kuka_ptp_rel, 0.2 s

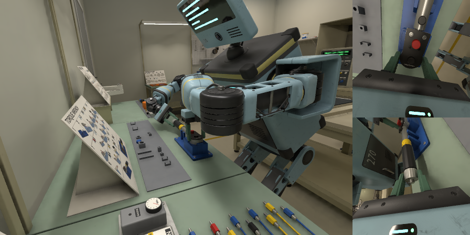R joints 96 79 -86 110 -33 78 -51, 330 -265 56, -43 82 -38, 67 0 -75, 32. L joints 119 15 -87 125 88 -94 20, 330 11 71, 0 0 -100, -100 0 0, 56. Torso joints 331. Base. Camera 631 651 368, -31 -91 -28, -94 34 -6

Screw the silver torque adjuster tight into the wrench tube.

R: PTP_REL {A1 -0.10, A2 -0.35, A3 -0.09, A4 -0.48, A5 0.50, A6 0.60, A7 0.87}
R: GRIP(0.0)
L: GRIP(45.8)
